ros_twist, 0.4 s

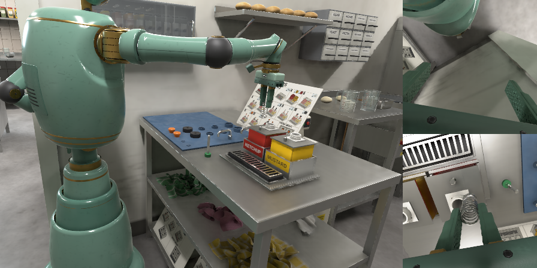R 509 -513 1063, -1 1 -100, 26 96 1, 24. L 70 262 711, 1 2 -100, -53 85 1, 110. Base. Camera -390 -1077 1271, 67 67 -32, 72 -69 5

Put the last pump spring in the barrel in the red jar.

right_twist: {linear: {x: 0.012, y: -0.055, z: -0.020}, angular: {x: 0.00, y: 0.00, z: 0.00}}
right_gripper: {position: 0.015}
left_twist: {linear: {x: 0.000, y: 0.000, z: 0.000}, angular: {x: 0.00, y: 0.00, z: 0.00}}
left_gripper: {position: 0.110}
cmd_vel: {linear: {x: 0.000, y: 0.000}, angular: {z: 0.000}}
